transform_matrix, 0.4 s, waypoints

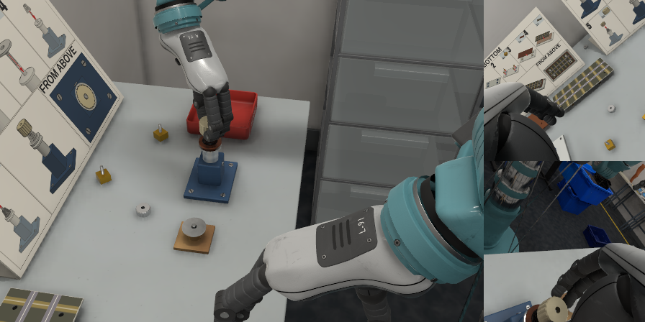R 512 -255 120, 0 0 -100, -48 88 0, 27, tips 17 24 124, 24 67 125, 7 67 125. L 387 136 228, 0 0 -100, -100 0 0, 96, tips 15 12 123, 21 -106 124, 4 -106 125. Base. Camera 427 378 614, 4 -75 -66, -100 -7 1
right matrix: -0.875 -0.484 0.004 0.512 -0.484 0.875 -0.001 -0.255 -0.003 -0.003 -1.000 0.120; gripper: 0.027; thumb: 0.017 0.024 0.124; index: 0.024 0.067 0.125; middle: 0.007 0.067 0.125
left matrix: 0.000 -1.000 0.000 0.387 -1.000 0.000 -0.001 0.136 0.001 0.000 -1.000 0.228; gripper: 0.096; thumb: 0.015 0.012 0.123; index: 0.021 -0.106 0.124; middle: 0.004 -0.106 0.125
base: 0.000 0.000 0.000

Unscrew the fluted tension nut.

right matrix: -0.938 0.347 -0.003 0.510 0.347 0.938 -0.001 -0.255 0.002 -0.002 -1.000 0.119; gripper: 0.039; thumb: 0.016 0.019 0.123; index: 0.024 0.073 0.125; middle: 0.007 0.074 0.125
left matrix: 0.000 -1.000 0.000 0.387 -1.000 0.000 0.000 0.135 0.000 0.000 -1.000 0.228
